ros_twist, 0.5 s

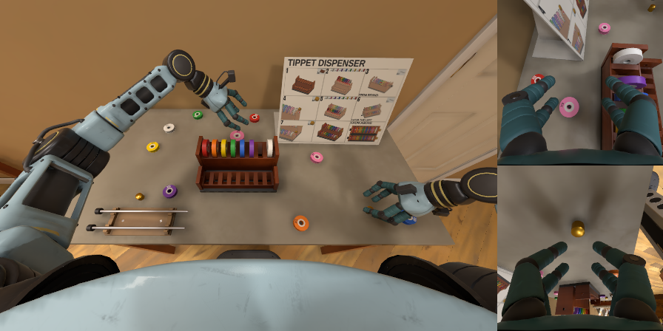R 285 -373 56, 15 40 -91, -94 35 0, 35, tips 19 -26 131, 19 25 131, -19 26 131, -19 -26 131. L 563 28 153, 6 -67 -74, -100 -7 -2, 70, tips 19 43 131, 19 -43 131, -19 -42 131, -19 43 131. Base. Head 0 58. Camera 121 -1 540, 53 0 -85, 0 -100 0

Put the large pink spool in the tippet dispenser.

right_twist: {linear: {x: 0.000, y: 0.000, z: 0.000}, angular: {x: 0.00, y: 0.00, z: 0.00}}
right_gripper: {position: 0.035}
right_thumb: {thumb_x: 0.000, thumb_y: 0.000, thumb_z: 0.000}
right_index: {index_x: 0.000, index_y: 0.000, index_z: 0.000}
right_middle: {middle_x: 0.000, middle_y: 0.000, middle_z: 0.000}
right_ring: {ring_x: 0.000, ring_y: 0.000, ring_z: 0.000}
left_twist: {linear: {x: 0.051, y: 0.035, z: -0.134}, angular: {x: -0.65, y: -0.02, z: 0.07}}
left_gripper: {position: 0.070}
left_thumb: {thumb_x: 0.000, thumb_y: 0.000, thumb_z: 0.000}
left_index: {index_x: 0.000, index_y: 0.000, index_z: 0.000}
left_middle: {middle_x: 0.000, middle_y: 0.000, middle_z: 0.000}
left_ring: {ring_x: 0.000, ring_y: 0.000, ring_z: 0.000}
cmd_vel: {linear: {x: 0.000, y: 0.000}, angular: {z: 0.000}}
head: {pan: 0.00, tilt: 0.00}
